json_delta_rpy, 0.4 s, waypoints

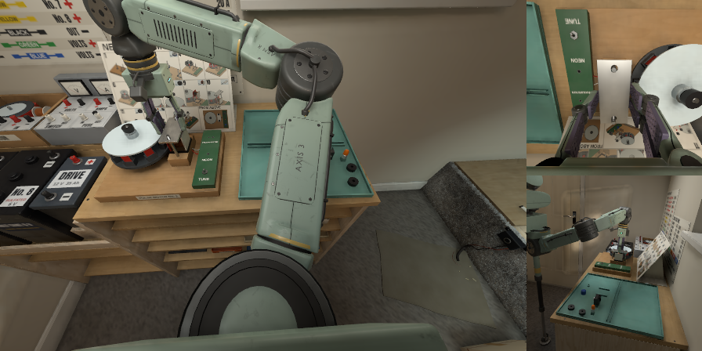R 683 230 147, 0 0 -100, -1 100 0, 49. Base. Head -3 52. Camera 232 -4 468, 62 -4 -78, -6 -100 0

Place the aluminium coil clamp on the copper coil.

{"arm": {"position": {"x": 0.8, "y": -0.9, "z": -1.1}, "rotation": {"roll": 0.0, "pitch": 0.1, "yaw": 0.0}, "grip": 0.31}, "base": {"forward": 0.0, "left": -0.1, "turn_left": 0.0}, "head": {"pan": 0.2, "tilt": -0.1}}
